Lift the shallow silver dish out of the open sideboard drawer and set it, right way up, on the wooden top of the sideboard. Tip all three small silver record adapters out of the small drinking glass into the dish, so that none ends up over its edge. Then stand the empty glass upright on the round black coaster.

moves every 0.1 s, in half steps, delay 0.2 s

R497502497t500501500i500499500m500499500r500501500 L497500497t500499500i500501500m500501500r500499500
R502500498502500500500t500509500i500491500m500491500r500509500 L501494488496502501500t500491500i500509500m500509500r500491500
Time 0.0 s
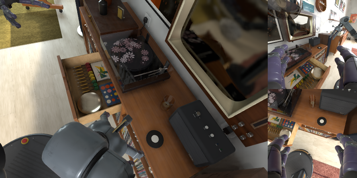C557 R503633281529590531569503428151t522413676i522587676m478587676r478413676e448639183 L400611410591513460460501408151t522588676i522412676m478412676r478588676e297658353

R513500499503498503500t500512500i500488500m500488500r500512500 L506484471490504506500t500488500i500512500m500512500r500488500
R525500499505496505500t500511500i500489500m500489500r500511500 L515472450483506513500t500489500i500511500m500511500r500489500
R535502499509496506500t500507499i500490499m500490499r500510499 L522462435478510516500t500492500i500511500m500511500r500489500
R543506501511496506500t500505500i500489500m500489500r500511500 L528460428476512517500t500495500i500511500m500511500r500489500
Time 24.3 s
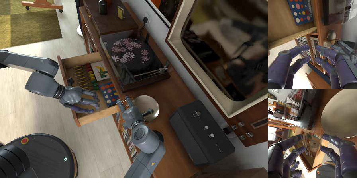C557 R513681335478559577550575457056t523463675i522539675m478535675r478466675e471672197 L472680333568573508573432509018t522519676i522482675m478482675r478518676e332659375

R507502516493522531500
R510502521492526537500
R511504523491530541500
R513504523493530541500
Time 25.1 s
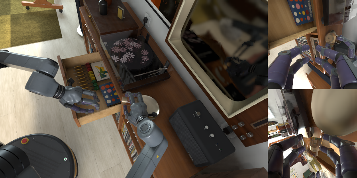C557 R519682344476556580492581441056t523463675i522539675m478535675r478466675e478669202 L472680333568573508573432509018t522519676i522482675m478482675r478518676e332659375

R511498506499516524500
R509498506499514522500
R509498506500512520500
R507498504500512518500
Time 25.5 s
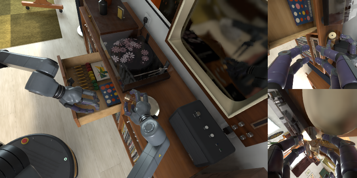C557 R522682346476552582465574443056t523463675i522539675m478535675r478466675e479669203 L472680333568573508573432509018t522519676i522482675m478482675r478518676e332659375

R503500503500510516500t499531488
R500500500
hold
hold
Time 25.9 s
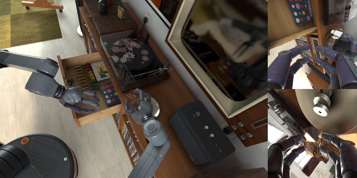C557 R524682348476549584449567446056t522463675i522539675m478535675r478466675e480669204 L472680333568573508573432509018t522519676i522482675m478482675r478518676e332659375

R496500499500500500500
hold
R497498497
R495496495501496494500
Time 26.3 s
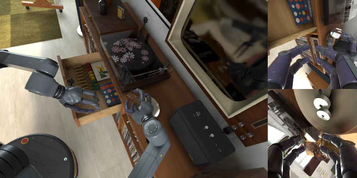C557 R524682348476549584449567446056t522463674i522539675m478535675r478466675e480669204 L472680333568573508573432509018t522519676i522482675m478482675r478518676e332659375

R490494492501492486500
R486492489503486476500
R483490486505480468500
R479486483506476464500
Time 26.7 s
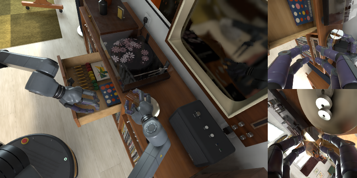C557 R523681346476550583460573444056t522463674i522539675m478535675r478466675e479669203 L472680333568573508573432509018t522519676i522482675m478482675r478518676e332659375

R478486481505474458500
R480486479506474454500e502494498
R485486476504476454500
R497486469500482451500
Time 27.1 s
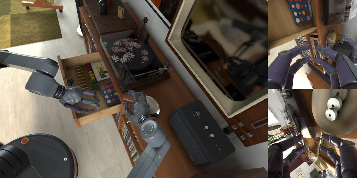C557 R520679343476554581491582443056t522463674i522539675m478535675r478466675e478670202 L472680333568573508573432509018t522519676i522482675m478482675r478518676e332659375

R511488459499490449500
R520490453497496448500
R528490449497500448500
R532490448495502448500
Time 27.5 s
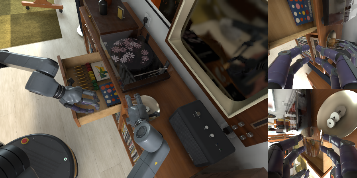C557 R522677335490560579529578444056t522463674i522539675m478535675r478467675e473670198 L472680333568573507573432509018t522519676i522482675m478482675r478518676e332659375

R532492448495502448500
R532496448497502448500
R534500446497502448500
R539506443497504446500
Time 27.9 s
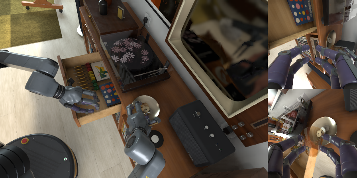C557 R530675324516562577557558442056t522463674i522539675m478535675r478467675e463672191 L472680333568573507573432509018t522519676i522482675m478482675r478518676e332659375

R542510440497504446500e440514485
R545516434495502448500e434534502
R545522434497502448500e431556526
R541526441498502452500e441546526
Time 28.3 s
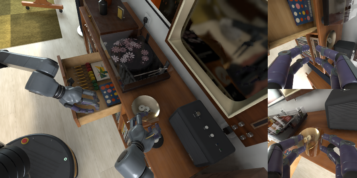C557 R541676311541552575574529439056t522463674i522539675m478535675r478467675e446676186 L472680333568573507573432509018t522519676i522482675m478482675r478518676e332659375

R535530450496502460500e459528520
R521540468497502475500
R510552484501502488500
R502546492501502494500
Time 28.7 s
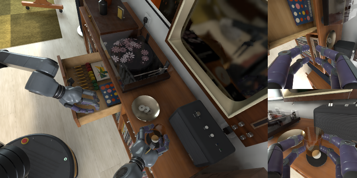C557 R551682299557537573579502438056t522463674i522539675m478535675r478467675e428685189 L472680333568573508573432509018t522519676i522482675m478482675r478518676e332659375

R499532496
R496516499
hold
Rt500530490i500453481r500540484
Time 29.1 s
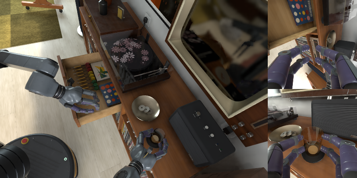C557 R552691298559534573578499437056t522463674i522539675m478535675r478467675e422687192 L472680333568573508573432509018t522519676i522482675m478482675r478518676e332659375

hold
Rt500523493i500463487m500467488r500531489
Rt500508499i500487498m500488498r500511498
R496506499t500499500i500501500m500501500r500499500
Rt500498500i500502500m500502500r500498500
R496504499t500497500i500503500m500503500r500497500
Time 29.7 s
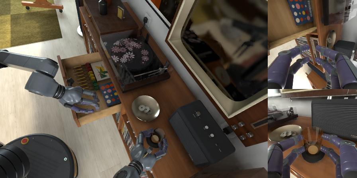C557 R552691298559535573578499437057t522462675i522539676m478535675r478466675e423687192 L472680333568573508573432509018t522519676i522482675m478482675r478518676e332659375

R498500500t500497500i500503500m500503500r500497500
R498496500t500488500i500511500m500514500r500485500
Rt500487501i500512500m500516501r500483501
R495494497
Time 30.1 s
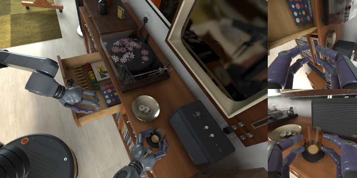C557 R552691298559535573578499437064t522459675i522543676m478539675r478463675e423687192 L472680333568573508573432509018t522519676i522482675m478482675r478518676e332659375

R488480487m500506500r500493500
R480464477
R472448469t500499500
R469438463
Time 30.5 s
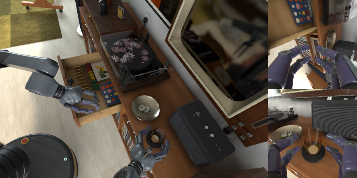C557 R551689297559535573578499437088t522446676i522554676m478554676r478447676e422687191 L472680333568573508573432509018t522519676i522482675m478482675r478518676e332659375

R468434460e499494494
R467434462e499516512
R472444467e505514513
R479456473
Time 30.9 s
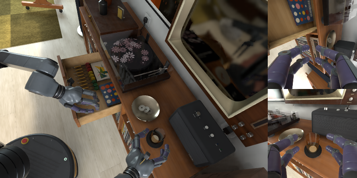C557 R545676289559535573578499437089t522446676i522554676m478554676r478445676e416683188 L472680333568573508573432509018t522519676i522482675m478482675r478518676e332659375

R487476483
hold
hold
hold
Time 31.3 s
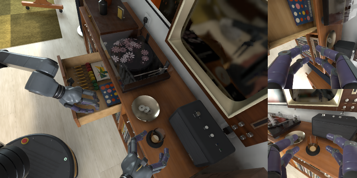C557 R541666284559535573578499437089t522446676i522554676m478554676r478445676e412684189 L472680333568573508573432509018t522519676i522482675m478482675r478518676e332659375

hold
hold
hold
hold
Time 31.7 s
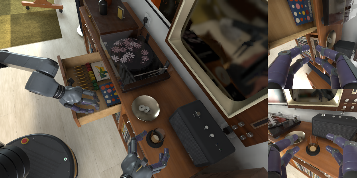C557 R541666284559535573578499437089t522446676i522554676m478554676r478445676e412684189 L472680333568573508573432509018t522519676i522482675m478482675r478518676e332659375

hold
hold
hold
hold
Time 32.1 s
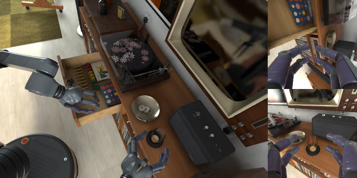C557 R541666284559535573578499437089t522446676i522554676m478554676r478445676e412684189 L472680333568573508573432509018t522519676i522482675m478482675r478518676e332659375

done
